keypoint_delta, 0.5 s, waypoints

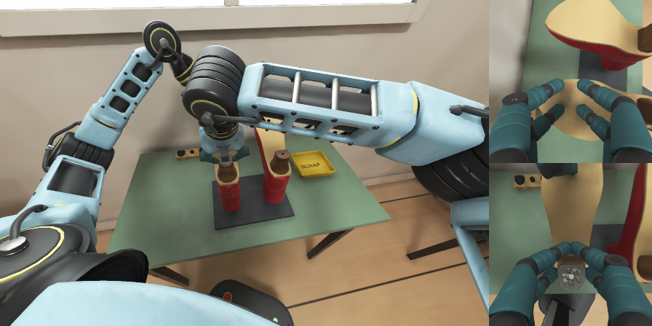R -51 287 292, -8 90 43, 98 0 18, 0, tips 19 -6 131, 19 6 131, -19 25 131, -19 -23 131. L -61 273 431, 48 87 13, 26 0 -97, 14, tips 19 15 131, 19 -15 131, -19 -15 131, -19 15 131. Base. Head 20 48. Camera 1297, 0 75 67, 100 0 0

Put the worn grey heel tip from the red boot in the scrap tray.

R501494500499499500499499500t500524484i500465473m500463481r500537480 L499500500500499503502499495t500500499i500500500m500500500r500500500 B500500500
